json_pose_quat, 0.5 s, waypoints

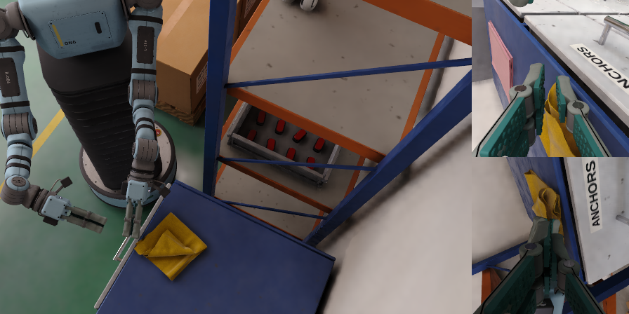R 635 -94 1174, 56 76 -34, -44 -8 -89, 0. L 676 -12 1154, 76 -42 -50, -45 22 -87, 11. Camera 1025 68 2367, -36 21 -91, 33 94 8
{"right": {"position": [0.635, -0.094, 1.174], "rotation": [0.566, -0.729, 0.373, -0.092], "gripper": 0.000}, "left": {"position": [0.676, -0.012, 1.154], "rotation": [0.252, -0.448, 0.741, -0.433], "gripper": 0.011}}

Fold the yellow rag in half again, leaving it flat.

{"left": {"position": [0.671, -0.007, 1.161], "rotation": [0.250, -0.447, 0.742, -0.432]}}
